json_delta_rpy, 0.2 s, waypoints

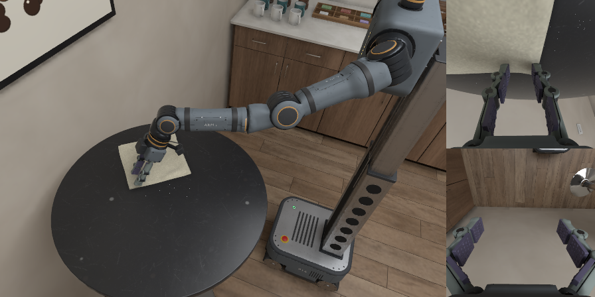R 402 -337 1417, 0 0 -100, 0 100 0, 106. L 667 592 1109, 35 34 -87, -70 72 0, 34. Camera 223 1088 1908, 22 -65 -73, -93 -38 5

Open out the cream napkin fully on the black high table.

{"right": {"position": {"x": -0.2, "y": 0.1, "z": 0.0}}, "left": {"position": {"x": -0.5, "y": 1.0, "z": -6.4}, "rotation": {"roll": 0.3, "pitch": -0.2, "yaw": 0.0}}}
